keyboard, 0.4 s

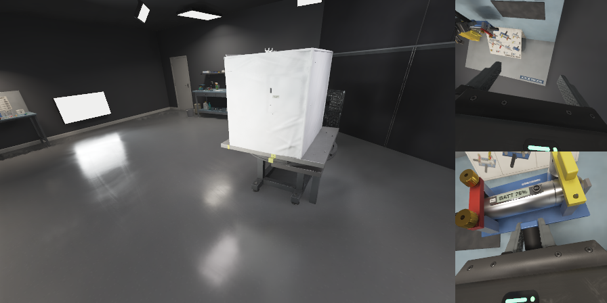R -370 610 -888, -35 70 -63, -88 0 48, 28. L 265 358 -920, -70 45 -55, 62 0 -79, 110. Base. Camera 746, -3 41 91, 100 6 0

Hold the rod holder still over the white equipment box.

R> a32 f36 w3 e3 x28
